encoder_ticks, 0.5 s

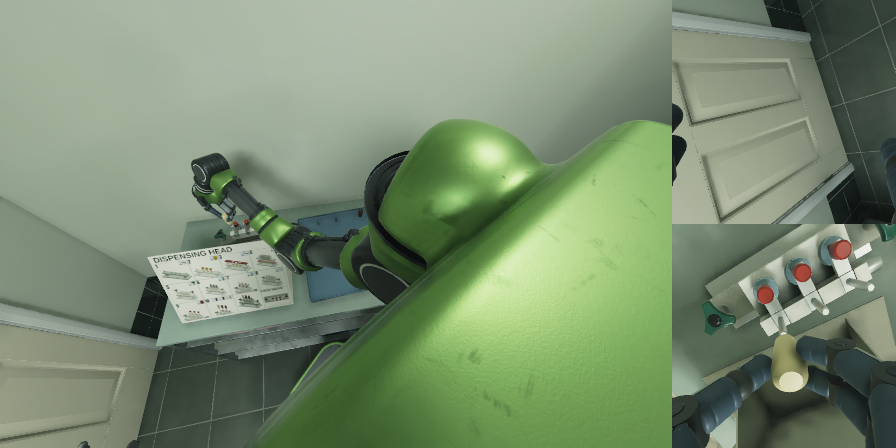R joints 1 36 78 18 -82 154, 708 -198 259, -7 -1 -100, -88 -47 7, 15, tips 0 -15 145, 12 16 146, -12 18 147. L joints 36 -13 114 2 -96 -20, 427 422 109, 68 18 -71, -68 -18 -71, 126, tips 0 75 145, 12 -74 147, -12 -74 147. Torso joints 744. Base. Head -52 55. Camera 78 -57 919, 35 -45 -82, -79 -61 0
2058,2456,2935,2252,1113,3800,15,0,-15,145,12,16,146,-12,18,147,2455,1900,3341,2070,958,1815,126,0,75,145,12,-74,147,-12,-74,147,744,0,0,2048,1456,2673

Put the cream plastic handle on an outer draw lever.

2064,2454,2901,2270,1141,3791,1,0,-11,144,12,14,145,-12,13,145,2455,1900,3341,2070,958,1815,126,0,75,145,12,-74,147,-12,-74,147,744,0,0,2048,1457,2673
